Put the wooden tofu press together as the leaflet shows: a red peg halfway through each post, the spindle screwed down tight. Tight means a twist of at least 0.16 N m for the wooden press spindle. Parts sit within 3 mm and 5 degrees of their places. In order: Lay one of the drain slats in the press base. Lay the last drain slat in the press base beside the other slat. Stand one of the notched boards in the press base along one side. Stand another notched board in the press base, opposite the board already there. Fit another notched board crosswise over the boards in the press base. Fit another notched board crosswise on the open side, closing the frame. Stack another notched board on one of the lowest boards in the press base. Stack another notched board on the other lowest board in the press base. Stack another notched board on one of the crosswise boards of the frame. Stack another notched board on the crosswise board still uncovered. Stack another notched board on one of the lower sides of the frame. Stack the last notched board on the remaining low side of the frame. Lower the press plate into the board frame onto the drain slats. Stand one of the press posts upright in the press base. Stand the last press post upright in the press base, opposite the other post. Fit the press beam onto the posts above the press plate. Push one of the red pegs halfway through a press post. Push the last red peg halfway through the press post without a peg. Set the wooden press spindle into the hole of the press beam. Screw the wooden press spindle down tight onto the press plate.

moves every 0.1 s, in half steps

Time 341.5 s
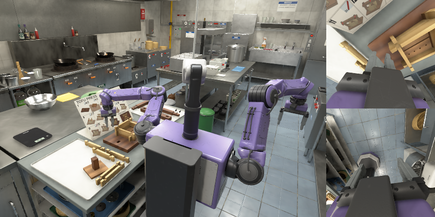C525 R669633485500600500585500447094e600573438 L413674549500600501598500519026e495610533

L461512453500456500500e470506509
L461516455500456500500e466506509
L461520455498456499500e464506508
L462520456498456499500e465508507
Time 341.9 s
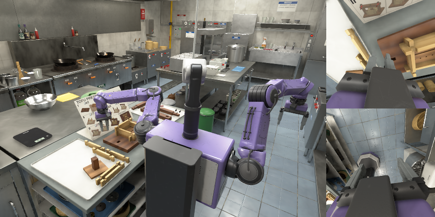C525 R669633485500600500585500447094e599573438 L405677540500600501588500548026e489611534

L462520456500456500500
L464520456500456500500
L464520456500456500500
L464522456500456500500
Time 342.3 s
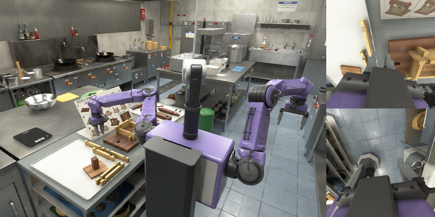C525 R669633485500600500585500447094e600574438 L398681532500600501572499570026e482612535

L463524458499458502500e461512505
L466526464499462502500e464516504
L471528470499468502500e468518504
L479530478500478500500e473514502
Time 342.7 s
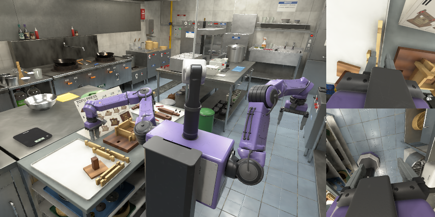C525 R669633485500600500585500447094e600574438 L392686526500600500554500584026e475614536

L487528486500486500500e481512503
L492524492500492500500e488510502
L499518497e497508503
L501510498
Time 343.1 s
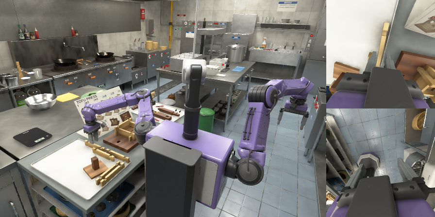C525 R669633485500600500585500447094e600574438 L391690525500600500550500587026e472616536

hold
hold
hold
L500502500
L500504500
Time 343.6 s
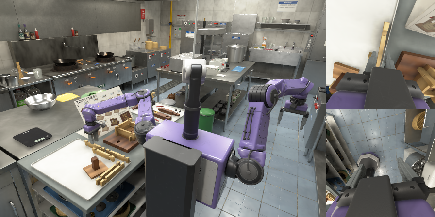C525 R669633485500600500585500447094e599573438 L391690525500600500550500587026e472616536

L500508500
L500512500
L501516498
L501520498
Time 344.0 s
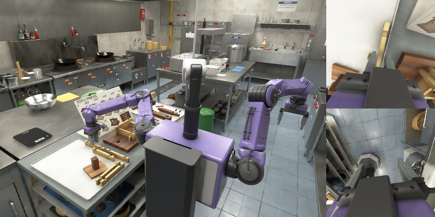C525 R669633485500600500585500447094e599573438 L391692525500600500550500587026e472617536

L503524499
L503528499
L500526500
L500520500
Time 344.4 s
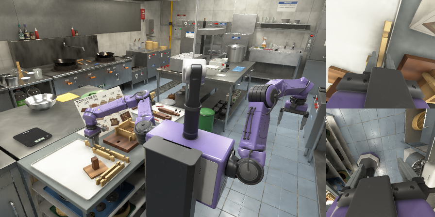C525 R669633485500600500585500447094e599573438 L391697524500600500550500587026e471618537

L499514502
L500508500
L500504500
L500502500
hold
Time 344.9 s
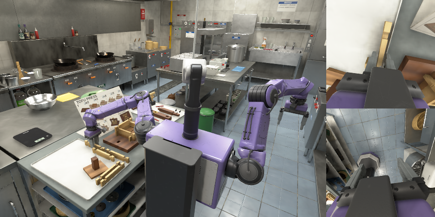C525 R669633485500600500585500447094e599573438 L391699525500600500550500587026e471619537

hold
hold
L500500500500500500474
hold
hold
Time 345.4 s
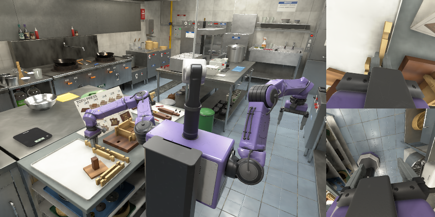C525 R669633485500600500585500447094e599573438 L391699525500600500550500587011e471619537

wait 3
L500494500
L500488500e504502500
L501478498e506498501
L501466498
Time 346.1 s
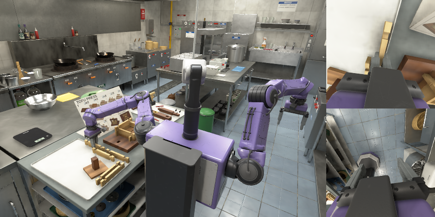C525 R669633485500600500585500447094e599574438 L391697525500600500550500586011e472619537

L501452498
L503444499
L502438501
L502438501500502500500e511478494
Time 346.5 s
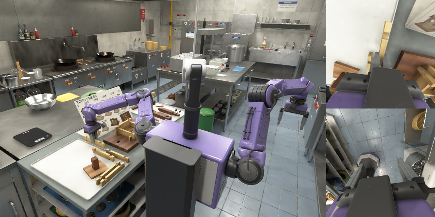C525 R669633485500600500585500447094e599573438 L391688524500600500550500587011e473614536

L509442499500506500500e518482494
L519448497500512500500
L535458493500520500500
L547466492498528499500
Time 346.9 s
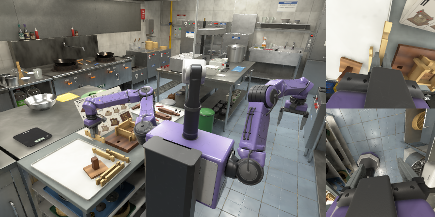C525 R669633485500600500585500447094e599574438 L394679524499600501556500583011e477611535

L559476490498536499500e558494497
L567482490498540499500e565498495
L572486489501542498500e570500493
L573488492501544498500
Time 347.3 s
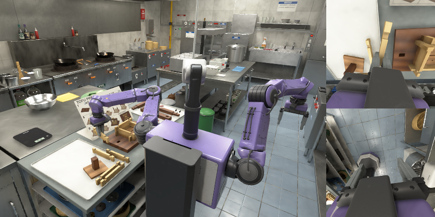C525 R669633485500600500585500447094e599573438 L406675523499600500573500568011e489610534

L572490498501544498500
L569490506498544499500
L567492516498544499500e572504479
L565494526498544499500e569508477
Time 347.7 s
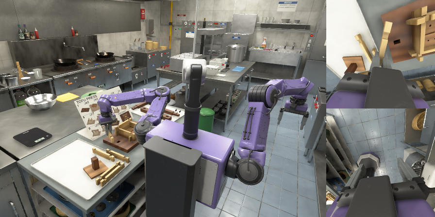C525 R669633485500600500585500447094e599573438 L418673523499600500589500546011e502610531

L562498537501544498500e565508476
L559500545501544498500e559506475
L556500548501544498500
L555500550500544500500
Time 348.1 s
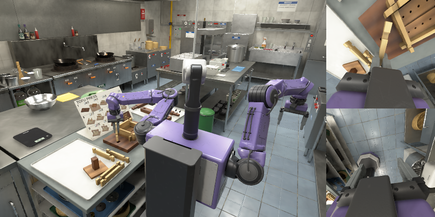C525 R669633485500600500585500447094e599573438 L428673530500600500597500524011e513612526

L557500550500544500500
L559500551500544500500e547508472
L559498551501544498500e542508472
L558498549501544498500e538508473
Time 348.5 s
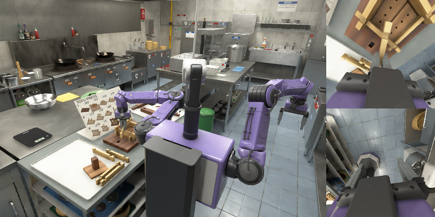C525 R669633485500600500585500447094e599573438 L439673540500600500600500493011e521613521

L558498549501544498500e536504472
L558498549500544500500e533504473
L558500549500544500500e531504474
L557502546500542500500e527506477
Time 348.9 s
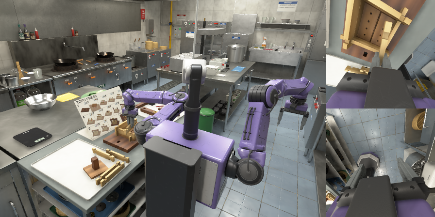C525 R669633485500600500585500447094e599574438 L448673547500600500595500470011e527614517

L548506540501536498500e520508483
L539512532501528498500
L525520522501520498500
L515522515500512500500
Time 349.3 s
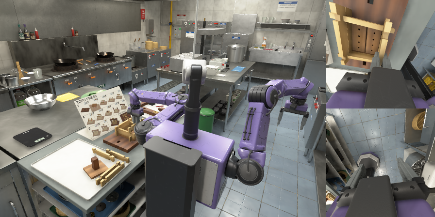C525 R669633485500600500585500447094e599574438 L457675555500600500586500449011e530615514

L508520508500506500500
L503514503
hold
hold
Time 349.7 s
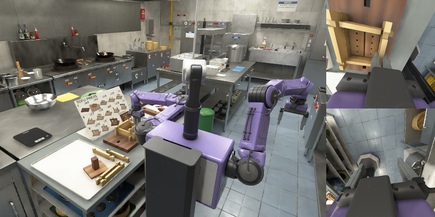C525 R669633485500600500585500447094e600574438 L458677556500600500585500447011e531616514

hold
L500502500
hold
L499504502
L497506501502500501500
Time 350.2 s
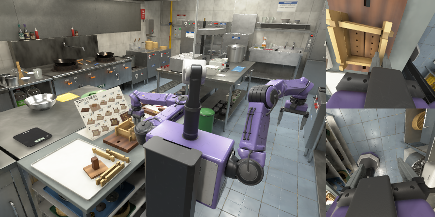C525 R669633485500600500585500447094e600574438 L458678556500600500585500447011e531617514

L497508501
L498510499
L500512500
L500516500
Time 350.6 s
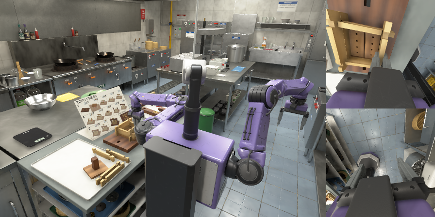C525 R669633485500600500585500447094e600574438 L458680556500600501585500447011e531617515

L500516500
L500516500
L498512499
L498510499
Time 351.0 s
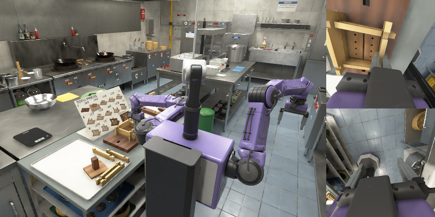C525 R669633485500600500585500447094e600574438 L458683556500600501585500447011e531618515

L500506500
L500504500e502510501
hold
hold
